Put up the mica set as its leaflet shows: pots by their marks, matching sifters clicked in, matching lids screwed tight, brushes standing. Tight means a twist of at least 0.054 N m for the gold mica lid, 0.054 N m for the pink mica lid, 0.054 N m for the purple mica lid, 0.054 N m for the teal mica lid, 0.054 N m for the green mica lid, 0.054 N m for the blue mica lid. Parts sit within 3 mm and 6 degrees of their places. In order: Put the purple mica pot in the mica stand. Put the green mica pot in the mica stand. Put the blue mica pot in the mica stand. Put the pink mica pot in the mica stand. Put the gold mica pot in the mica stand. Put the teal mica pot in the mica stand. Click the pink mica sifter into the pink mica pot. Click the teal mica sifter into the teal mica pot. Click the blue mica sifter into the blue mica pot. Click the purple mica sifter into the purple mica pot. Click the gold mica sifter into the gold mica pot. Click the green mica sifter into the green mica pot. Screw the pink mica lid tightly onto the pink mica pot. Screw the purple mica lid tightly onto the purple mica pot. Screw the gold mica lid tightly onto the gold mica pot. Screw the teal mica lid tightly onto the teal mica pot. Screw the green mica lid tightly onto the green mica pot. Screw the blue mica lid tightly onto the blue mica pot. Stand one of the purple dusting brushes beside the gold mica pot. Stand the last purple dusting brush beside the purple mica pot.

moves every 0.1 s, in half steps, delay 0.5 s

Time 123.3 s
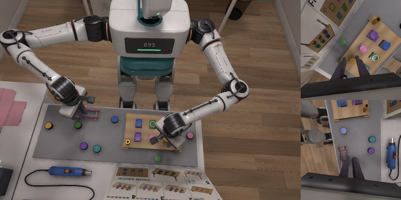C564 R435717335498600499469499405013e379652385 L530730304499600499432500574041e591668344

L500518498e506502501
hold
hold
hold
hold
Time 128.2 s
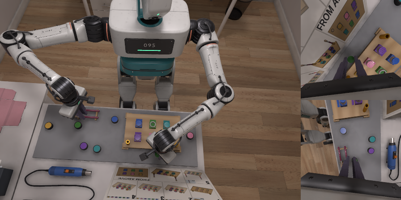C564 R435717335498600500469499405013e379652385 L523732298499600498433501574027e586669342

L492510550
L497516522
L498516508
L498512501
hold
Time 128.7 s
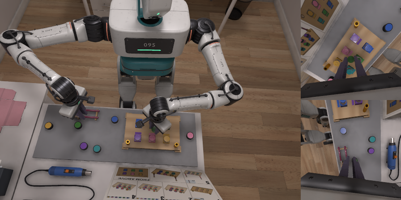C564 R435717335499600500469499405013e379652385 L519729328499600497433502574027e592670344

hold
hold
hold
hold
L500504498
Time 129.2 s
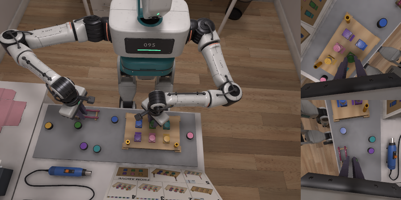C564 R435717335498600500469499405013e379652385 L518732332499600499433500574027e592672344

L500506498
L500508498
L500510500
L500510500
L500510502500500502515
L500508502500500502510
L500504500500500500500
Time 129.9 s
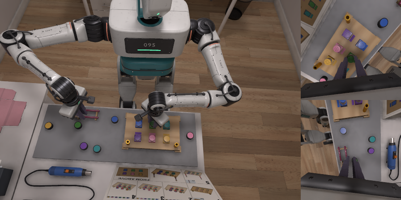C564 R435717335498600500469499405013e379652385 L518733332499600499433501574027e592673344

L500500500
hold
hold
L500498500
L500492500
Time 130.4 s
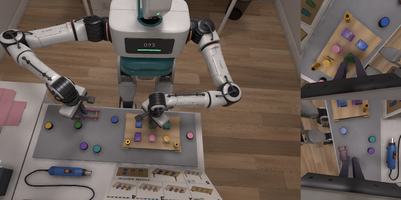C564 R435717335498600500469499405013e379652385 L518735332499600498433500574027e592674345

L502488500
L502490500
hold
L500498500
L500498500500500500476
hold
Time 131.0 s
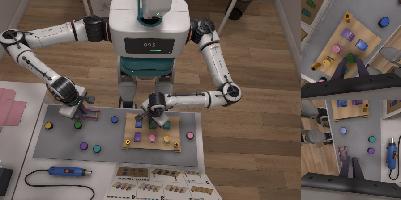C564 R435717335498600500469499405013e379652385 L518734332499600498433500574037e592673345

hold
hold
hold
hold
L500502500
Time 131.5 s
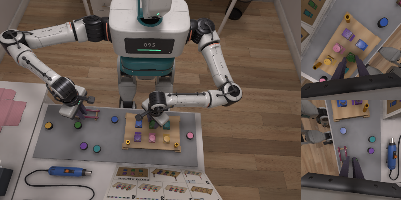C564 R435717335498600500469499405013e379652385 L518733332499600498433500574037e592673345

L498506500
L498512501
L498512501
L500508500
L500506500
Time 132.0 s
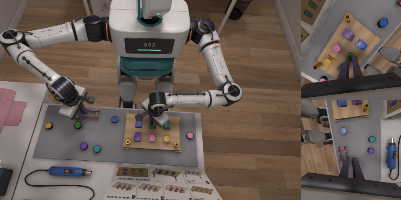C564 R435717335498600500469499405013e379652385 L518733332499600498433500574013e592673345

hold
hold
L500494500
L500482500500500500539
L504472499500496500500e505476497
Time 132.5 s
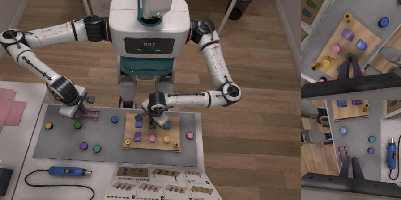C564 R435717335498600499469499405013e379652385 L518734332499600498433501574013e592674345

L515474497500490500500e512480501
L542486489500470500500
L571498480500448500500
L599500472500430500500
L616498470500418500500
L622500469502414500500
L622504469502416500500
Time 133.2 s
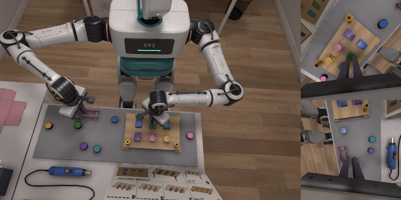C564 R435717335499600499469499405013e379652385 L520729332499600498428500570019e596670345

L609512474500426500500e566492553
L590522482500440498500e549498544
L556536489500462498500e528510529
L524548493500482498500
L507538497
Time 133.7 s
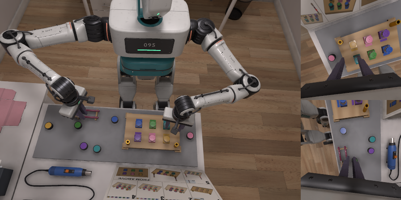C564 R435717335499600500469499405013e379652385 L549729324500600498400500506052e619671358

L500518498498500500500
L500506500
L500502500500500500500
hold
L500500500
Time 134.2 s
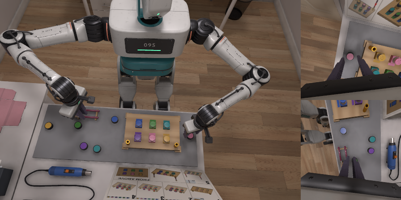C564 R435717335498600500469499405013e379652385 L566738320501600499406500466052e626673365

hold
hold
L500502498
L502506499
L502516499
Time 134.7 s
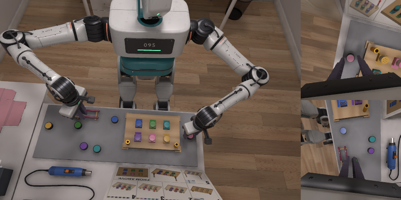C564 R435717335498600500469499405013e379652385 L566739320501600499406500466052e626674365

L502520499
L500518498
L500512500500500500476
hold
L500500498
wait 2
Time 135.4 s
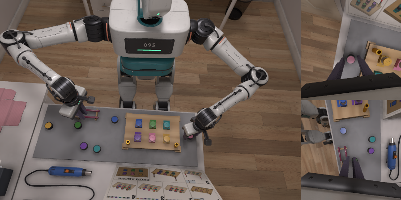C564 R435717335498600500469499405013e379652385 L567743319501600499406500466052e626675366

hold
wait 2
L500490500
L496474499500498500500
L481448495500486500500
L457430492500468500500
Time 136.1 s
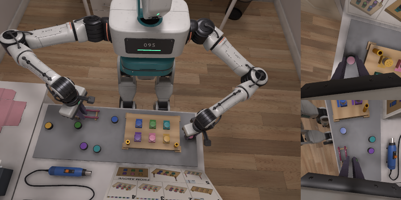C564 R435717335498600500469499405013e379652385 L567744319501600499406500466037e626675366

L424440490500444500500
L397462492500424500500e425486437
L381484492500412500500
L379496492500406500500
L381500490500408502500
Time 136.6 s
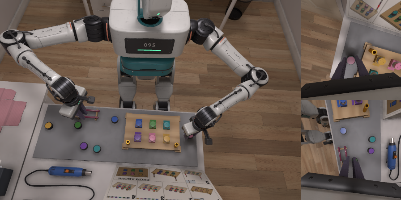C564 R435717335498600500469499405013e379652385 L564736319501600498409500459037e625674364

L386496487500416502500
L412498489498438501500
L445502491498460501500
L475512494498480501500
L492520498500492502500
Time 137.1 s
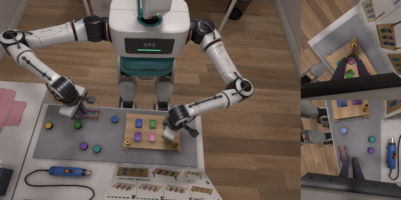C564 R435717335498600500469499405013e379652385 L534728316502600500462501408037e604672349

L500516500
hold
hold
L500500500
hold
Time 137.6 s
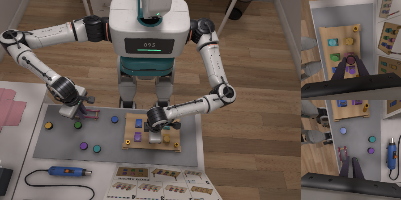C564 R435717335498600500469499405013e379652385 L517730314502600500504500400037e586674343

hold
L500504500
L500508500
L500512498
L500514498
L500514500e502500500
L500512502
L500508500
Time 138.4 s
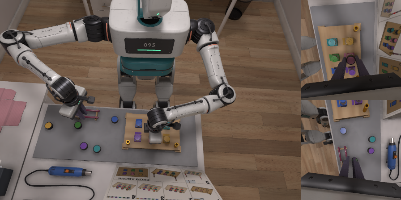C564 R435717335498600500469499405013e379652385 L518731314501600500504500400037e586674343

L500510500
L502512500
L502510499
hold
hold
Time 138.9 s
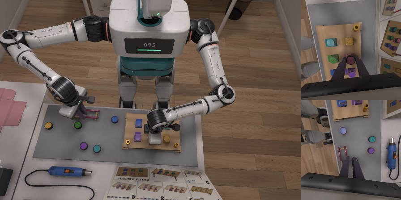C564 R435717335498600500469499405013e379652385 L518734314501600500504500400037e586675343

hold
L502506500500526500500
L502504500500554500500
L500506500500584498500
L500506500500606498500
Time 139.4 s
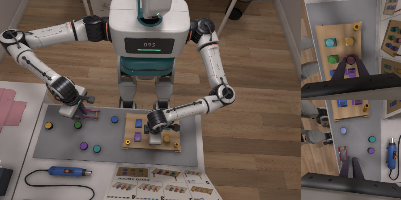C564 R435717335498600499469499405013e379652385 L518736314501600500504500400037e587676344

L500506500500616500500e504488499
L500506500500618500500
L500504500500618498500
L502504500500618498500
L502506500500618500500e502488499
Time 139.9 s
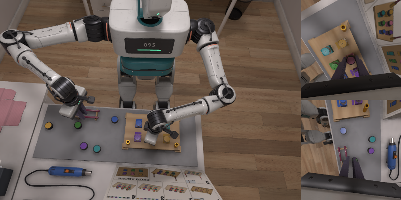C564 R435717335498600499469499405013e379652385 L518736314502600499448500415037e587675343

L502506500500618500500
L502506500500616498500
L502506500500616498500
L502504500500618498500
L502504500500618500500e500488498
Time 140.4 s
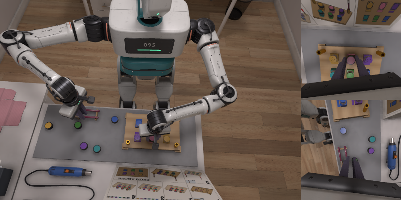C564 R435717335498600500469499405013e379652385 L517736314500600498400500496037e587673343

L502504500498618500500
L502504500498618500500
L502504499500618500500
L502502499500618500500
L502502499498618500500e502492500
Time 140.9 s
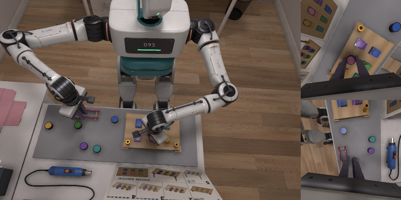C564 R435717335498600500469499405013e379652385 L517736314498600499461500592037e587670343

L502504499498618500500
L500504498500616500500
L500502498500616500500
L500502498498618500500e500490498
L500502498498616501500
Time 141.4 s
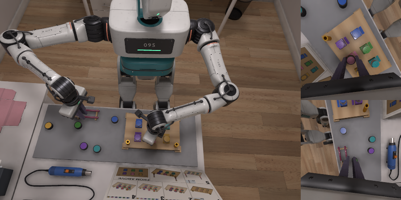C564 R435717335498600499469499405013e379652385 L518736314498600501564500576037e587668343

L499502498500616502500
L499502498500612500515
L499502498500592500510e498494500
L499502498500564500500
L498502500500534502500
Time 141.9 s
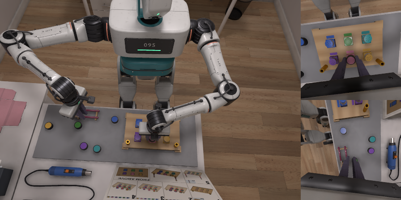C564 R435717336498600500469499405013e379652385 L518736314500600501599500488037e587667342

hold
hold
hold
hold
hold
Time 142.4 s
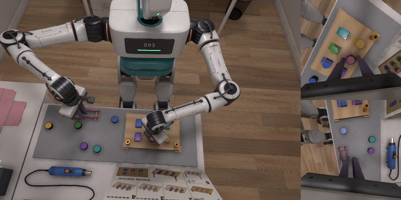C564 R435717335498600500469499405013e379652385 L518737314501600501558501418047e587666342

L502500500500476500500
L502500500500446500500
L500500500500420500500
L500502500500404500500e498500500
L500502500500396500500
L500498500500392500500
L500500500500392500500
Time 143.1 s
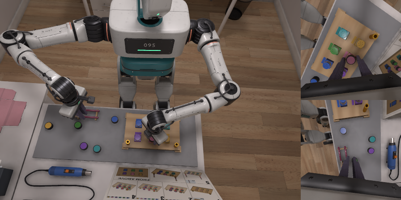C564 R435717335498600500469499405013e379652385 L518737314500600501567501426047e588667343

L500500498500394500500e500500500
L500500498500394500500
L500498500500392500500
L500500502502392500500
L500500500502394500500e498502500
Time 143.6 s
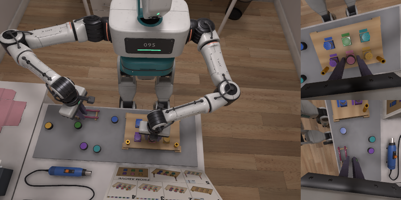C564 R435717335498600500469499405013e379652385 L518736314499600501600501510047e588668343

L500500500500394500500
L500500500500396500488
L500500500500414500500
L500500500500438500500
L500500500500466500500
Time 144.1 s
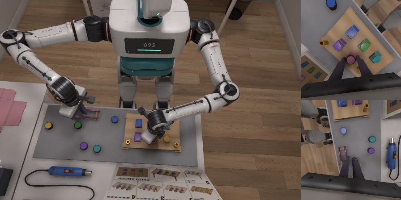C564 R435717335498600500469499405013e379652385 L518736314498600500554501584047e588669343

L502502500500494500500
L502502500500524500500e502494500
L500502502500552498500
L500502502500582498496
L500502500500604500500
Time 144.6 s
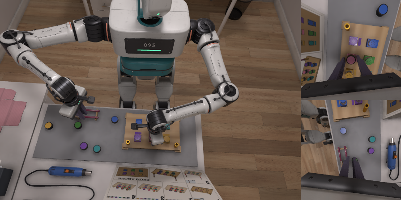C564 R435717335498600500469499405013e379652385 L518736314498600499470501595038e587670343

L500504500502614500500
L500504500500616500500e499490498
L500504500500616500500
L500504500500616500500
L500504500500616500500
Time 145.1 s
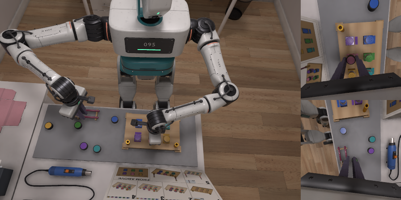C564 R435717335498600499469499405013e379652385 L518736314498600499515501599037e587669343

L502504500498616500500e502496500
L502504500498616500500
L500504500500612500500
L500504500500600498500
L500504500500584498500e500494500
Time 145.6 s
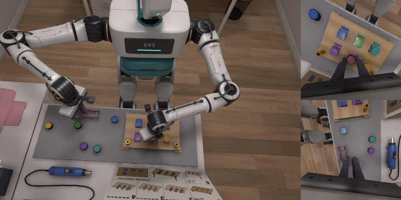C564 R435717335498600500469499405013e379652385 L518737314499600502595501532037e587668343

L500504500500564500500
L500502500500546500500
L500502500500526500500
hold
hold
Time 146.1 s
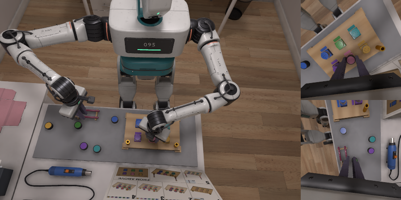C564 R435717335498600500469499405013e379652385 L518737314500600502583501444037e587667343

L500502500500502500514
L500502500500502500512
hold
hold
R500500498500498500539
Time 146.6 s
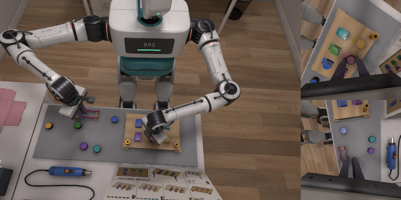C564 R435717335498600500469499405013e379652385 L518737314501600501559500419037e587666342

R500500492500494500500 L500490498
R498502481500484500500 L500476498
R498504456500460500500 L506446499500496500500
R496512429500436500500 L518422502500490500500
R493534410500416500500 L548422507500476500500
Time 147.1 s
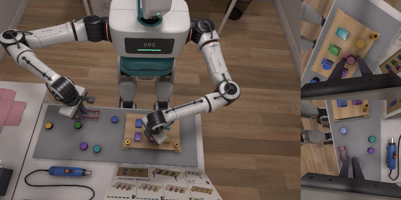C564 R435717335498600500469499405013e379652385 L518737314501600501558500418049e587666342

R490556403498410500500 L577438514500460500500e569462522
R492572414498422500500e532520450 L603466516502446500500
R495578433498442501500e531522456 L621490518502436500500
R499568461498468501500e518518476 L627502520502432499500
R501550486498488500500 L627504520502432499500
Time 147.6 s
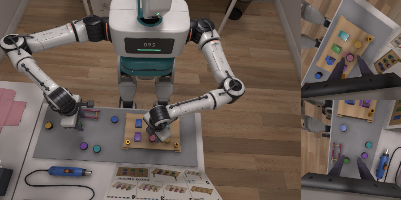C564 R434721321499600500515500401052e384652376 L523722315501600501565500424049e592660344

R499526498 L626502522502432499500
R499508498 L628500522500432498500
L631500521500432500500
R500500500 L631502519502432500500
L621500516502438499500
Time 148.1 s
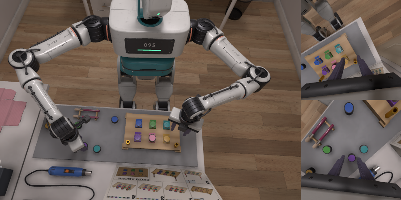C564 R433737306499600500556500417052e391657366 L551718319500600501594501466049e614657354

L603498516500448498500e535494568
L569496512500464498500
L537498507500480498500
L514500503500492498500
L504500501
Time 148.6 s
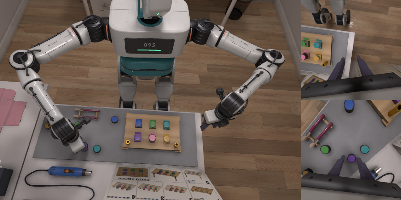C564 R433739305499600499556499417052e391658366 L586718324498600501595502530049e636659377

hold
L500500500500500500500
L500500500
hold
hold
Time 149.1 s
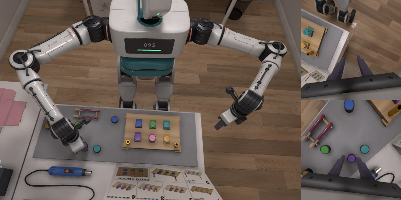C564 R433739305500600499556499417052e391658366 L599718326499600501586501552049e642658388

R500504498
R501508494
R499514494
R499520498
R498518501
R500510502498500500476
R500504500
hold
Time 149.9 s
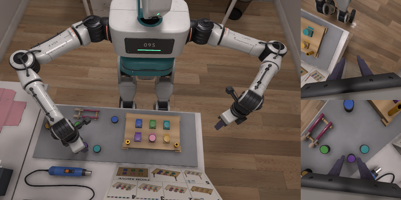C564 R433740305500600499556499417052e391658366 L599718326499600501586501552049e642658388

hold
hold
hold
hold
R502490500
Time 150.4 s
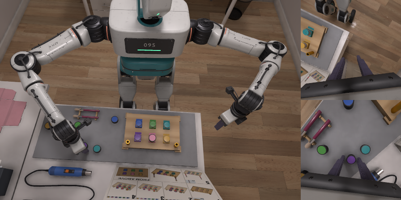C564 R433744305500600498556499417052e391660366 L599718326499600501586501552049e642658388

R506476499500496500500
R518448500500484500500
R538428503500466500500
R570432506501440502500e527470473
R600450511501418502500e545472457
R618474516502406500500e555482451
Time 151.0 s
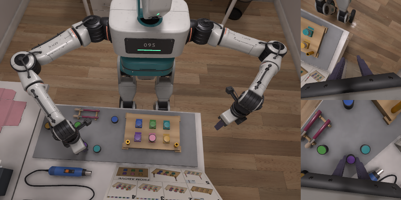C564 R433743305500600498556499417037e391660366 L599718326499600501586501552049e642658388

R623494519500400498500e559494452
R624502521500398498500e567500450
R624502523500396498500e573504452
R621498520500398498500e576504456
R613498518500400498500e581500462
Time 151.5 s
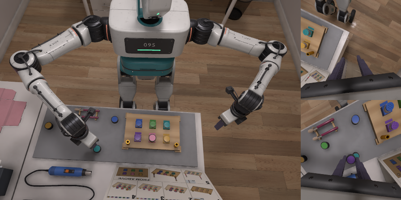C564 R448728306499600498586500449037e397653360 L599718326499600501586501552049e642658388

R597498517499412498500
R577502514498430500500
R547512509500458500500
R523520506500480498500
R506520501
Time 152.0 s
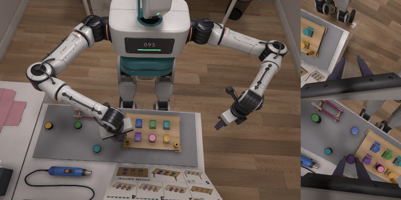C564 R482727312501600500591500542037e416653347 L599718326499600501586501552049e642658388

R500516500
R498508500500500500500
hold
hold
R500500500
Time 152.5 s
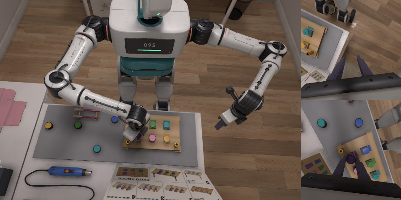C564 R500730315501600500555499583037e429655341 L599718326499600501586501552049e642658388

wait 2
R502504500
R504506501
R502512499
R500514498
R499514498
R498512500
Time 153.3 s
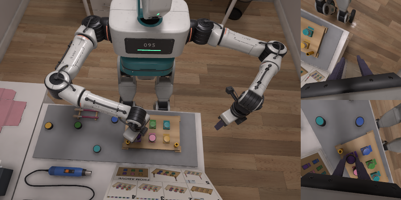C564 R500731315502600500555499583037e429656341 L599718326499600501586501552049e642658388

R500512500
R500510500
R500506500
R500506500
hold
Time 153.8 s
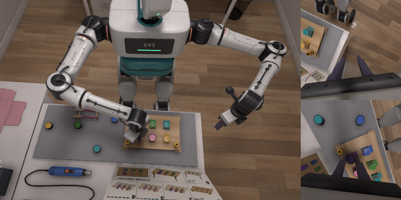C564 R500734315501600500555499583037e430657341 L599718326499600501586501552049e642658388

hold
R500506500500526500500
R500506500500554500500e504496499
R500506502500582500500
R500506502500606500500
R500508502500616500500e500498500
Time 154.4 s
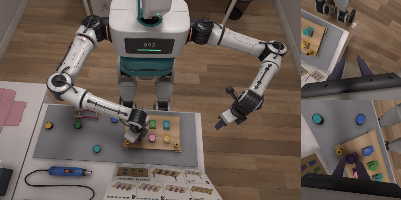C564 R500736315501600500555499583037e430658341 L599718327499600501586501552049e642658388

R501508502500618498500e500496500
R501508502500618498500
R501508502500618500500
R501508502500618500500e500502500
R502508500500618498500e500498500
